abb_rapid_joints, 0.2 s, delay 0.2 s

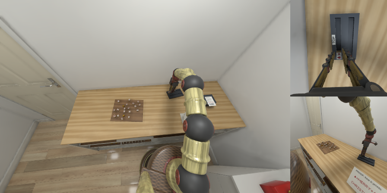R joints -7 56 20 53 0 50 -114, 791 102 909, 0 0 -100, -86 -52 0, 28. Torso joints 355. Base. Camera 51 212 1833, 53 14 -84, 26 -96 0
MoveAbsJ [-7.5,56.4,20.1,52.8,0.3,50.1,-113.8], vmax, fine, tool0;
g_MoveTo 28.3;
Set_torso [355.0];
Set_base [0.0,0.0,0.0];

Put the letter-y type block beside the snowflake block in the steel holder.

MoveAbsJ [-13.0,51.1,22.6,58.1,0.1,47.8,-103.7], vmax, fine, tool0;
Set_base [0.0,0.2,0.0];
